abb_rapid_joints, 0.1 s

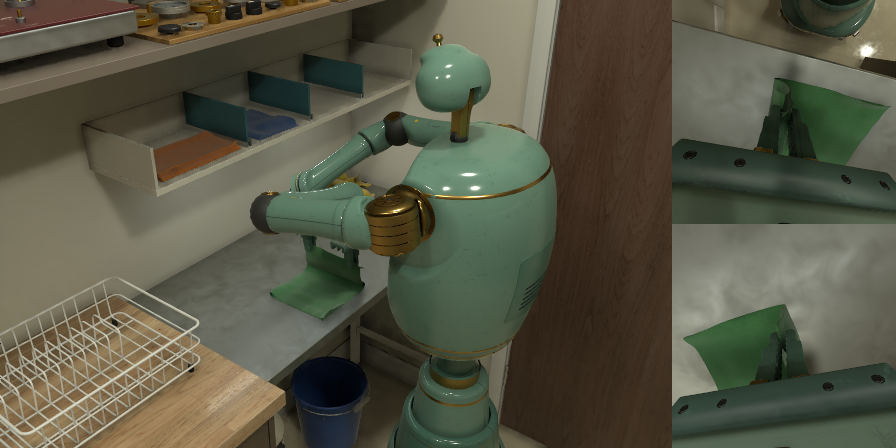R joints 92 7 -114 77 109 -85 -84, 502 -47 957, 11 -13 -98, 0 -99 13, 7. L joints 84 8 -105 100 99 -81 119, 355 -49 956, 0 -13 -99, 0 99 -13, 12. Torso joints 419. Base. Camera -572 1199 1919, 54 -69 -48, -79 -61 -1
T_ROB_R: MoveAbsJ [91.9,7.3,-113.9,76.5,109.2,-84.6,-83.7], vmax, fine, tool0;
T_ROB_R: g_MoveTo 7.5;
T_ROB_L: MoveAbsJ [83.5,8.2,-104.6,100.4,99.1,-81.4,118.5], vmax, fine, tool0;
T_ROB_L: g_MoveTo 11.6;
Set_torso [418.9];
Set_base [0.0,0.0,0.0];

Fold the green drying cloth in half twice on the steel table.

T_ROB_R: MoveAbsJ [92.5,10.0,-114.4,80.6,108.3,-84.2,-82.4], vmax, fine, tool0;
T_ROB_R: g_MoveTo 8.1;
T_ROB_L: MoveAbsJ [83.5,5.9,-104.7,99.7,99.0,-81.5,120.3], vmax, fine, tool0;
T_ROB_L: g_MoveTo 6.6;
Set_base [7.0,12.2,0.0];
